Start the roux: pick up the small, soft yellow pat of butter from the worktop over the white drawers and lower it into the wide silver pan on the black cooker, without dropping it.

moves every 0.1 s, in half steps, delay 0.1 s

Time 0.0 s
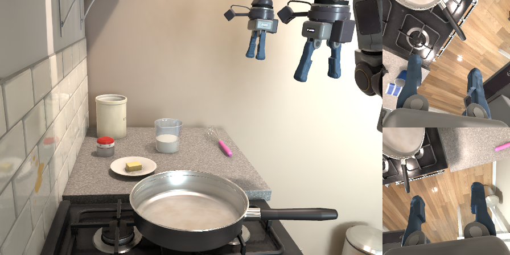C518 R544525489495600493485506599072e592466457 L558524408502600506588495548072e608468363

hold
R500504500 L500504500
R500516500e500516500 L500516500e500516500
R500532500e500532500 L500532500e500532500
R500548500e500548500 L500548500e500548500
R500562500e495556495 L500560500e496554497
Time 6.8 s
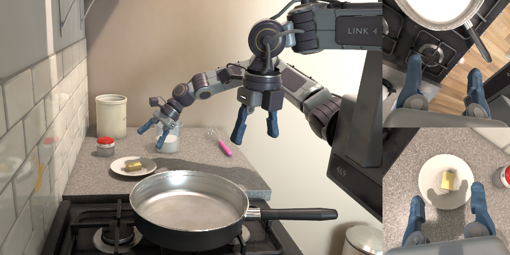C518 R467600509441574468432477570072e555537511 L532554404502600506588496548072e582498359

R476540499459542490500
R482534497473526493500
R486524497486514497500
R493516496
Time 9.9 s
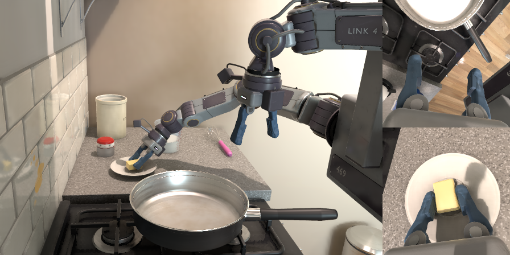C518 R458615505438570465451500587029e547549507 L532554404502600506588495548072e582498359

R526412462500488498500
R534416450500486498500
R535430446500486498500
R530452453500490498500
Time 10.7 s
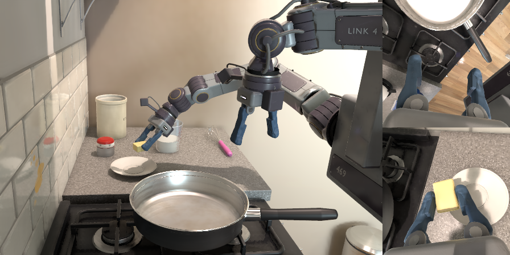C518 R466596494442571460443500582029e556535511 L532554404502600506588495548072e582498359

hold
hold
R505494493500498500500
R512488482
R524478462500494500500
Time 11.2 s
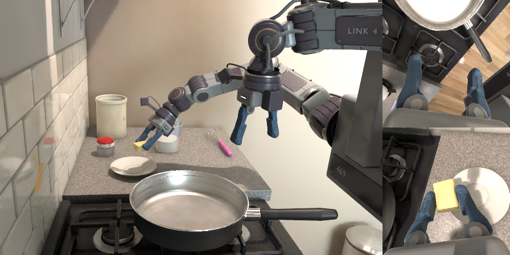C518 R466595493442571459442500581029e557534511 L532554404502600506588495548072e582498359

R536470442500492498500e526468501
R548466422500488498500
R559466406500486498500
R566472395500484498500
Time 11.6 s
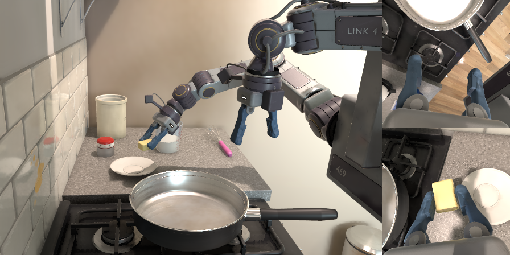C518 R472590483445571457438500579029e562529511 L532554404502600506588495548072e582498359

R567480389502482498500
R567490387502482498500
R565498386500482498500
R565510386500484498500
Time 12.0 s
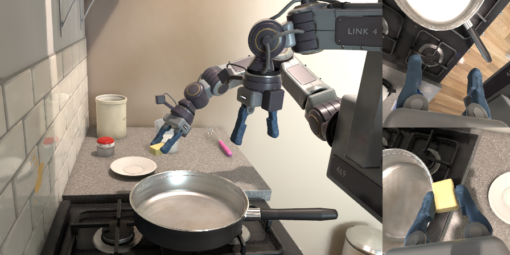C518 R484587464449572453431499573029e565525511 L532554404502600506588495548072e582498359

R563520386500484498500
R561536388500484498500
R556548393500484498500
R546562401500484498500
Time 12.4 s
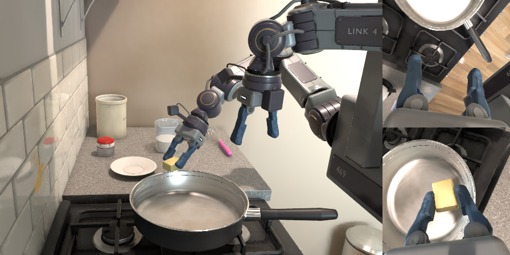C518 R494591445454573449425499566029e560523506 L532554404502600506588495548072e582498359

R537574414500486498500
R526578432
R518576451
R508566469498498500500
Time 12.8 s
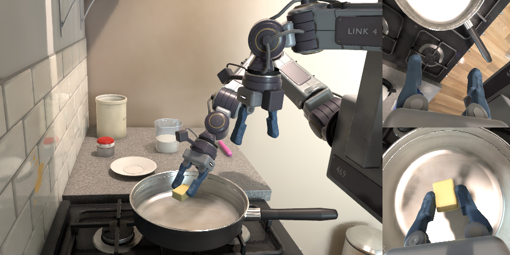C518 R500603431458574447421500561029e549525499 L532554404502600506588496548072e582498359

R503554482
R500540492
R500528498
R500518500
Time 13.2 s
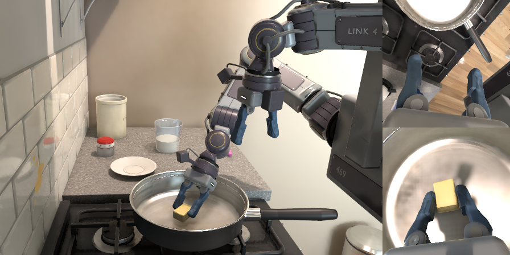C518 R500612428459573446420500561029e544529496 L532554404502600506588496548072e582498359

R500512500
hold
hold
hold
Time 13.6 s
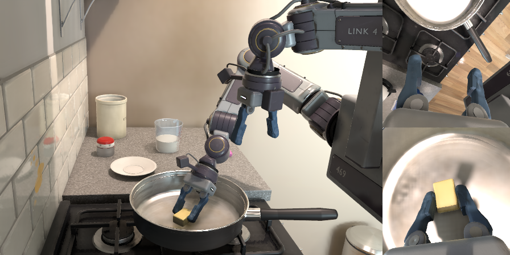C518 R500614428459573446420500560029e544530496 L532554404502600506588495548072e582498359

R500500500500500500511
hold
hold
hold
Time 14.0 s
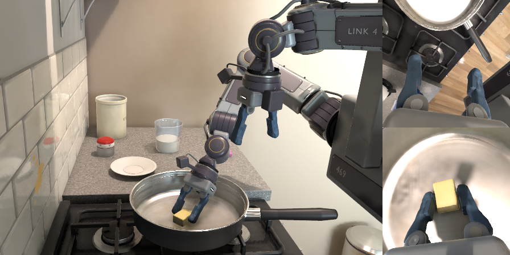C518 R500614428459573446420500560040e544530496 L532554404502600506588495548072e582498359

R500498500500500500532
R502490502
R505478507
R511458514
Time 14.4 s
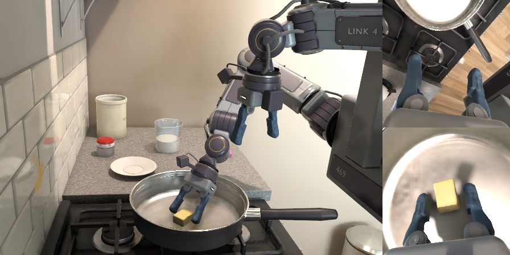C518 R501613428459573446420500560060e545530497 L532554404502600506588495548072e582498359

R518436524
R526412534
R532396543
R537390548
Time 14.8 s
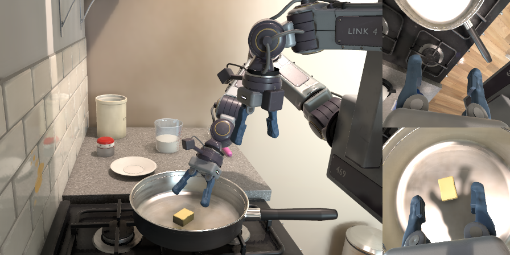C518 R505599434458573445420500561072e556523504 L532554404502600506588495548072e582498359

R541392551e606516574
R538402546e579580585
R535416541e548612577
R524438533e523594549
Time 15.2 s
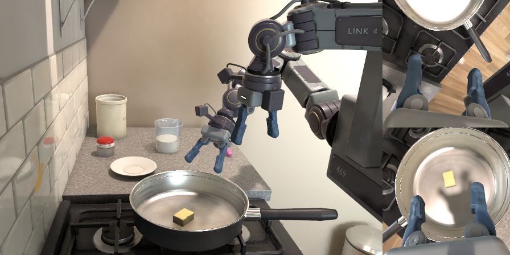C518 R511582442459573445420500560072e571532517 L532554404502600507588495548072e582498359

R515458525e510554522
R507478516
hold
R502498502
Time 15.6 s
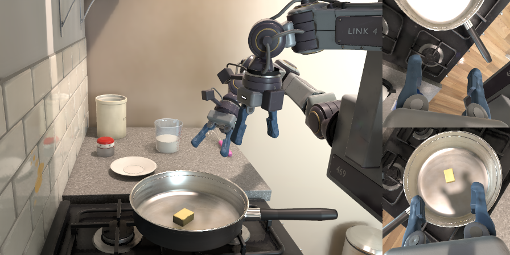C518 R513577445459573445420500560072e573540520 L532554404502600506588495548072e582498359

hold
hold
hold
hold
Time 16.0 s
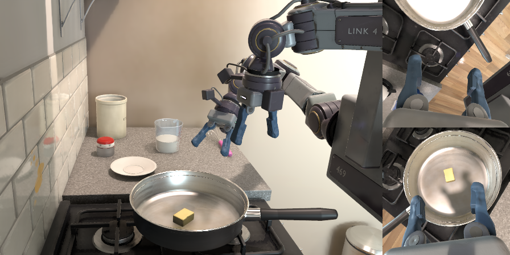C518 R513577445459573446420500560072e573540520 L532554404502600506588495548072e582498359

hold
hold
hold
hold
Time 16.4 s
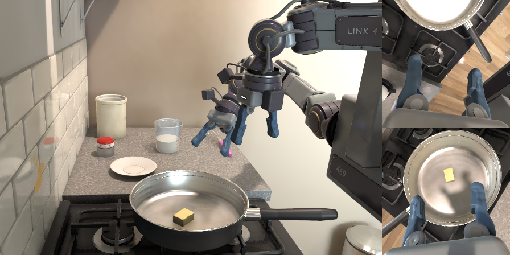C518 R513577445459573446420500560072e573540520 L532554404502600506588495548072e582498359

done
